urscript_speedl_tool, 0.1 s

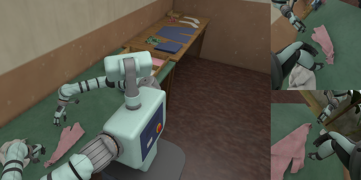R -438 898 848, 0 100 0, -45 0 -89, 33, tips 13 16 105, 17 62 106, 3 62 106. L -489 924 620, 0 100 0, -12 0 -99, 35, tips 13 -16 104, 17 -63 105, 3 -64 105. Base. Camera 1016, 1 60 80, 100 -2 0

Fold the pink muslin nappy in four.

speedl(in_tool([-0.001, 0.003, 0.017, 0.00, 0.01, -0.28]), a=5) # right
rq_move(154) # right
set_thumb([0.000, 0.000, 0.000]) # right
set_index([0.000, 0.000, 0.000]) # right
set_middle([0.000, 0.000, 0.000]) # right
speedl(in_tool([0.004, -0.006, 0.013, 0.00, 0.00, -0.59]), a=5) # left
rq_move(158) # left
set_thumb([0.000, -0.050, -0.011]) # left
set_index([0.000, 0.014, 0.000]) # left
set_middle([0.000, 0.000, 0.000]) # left
set_base([0.000, 0.000, 0.00])
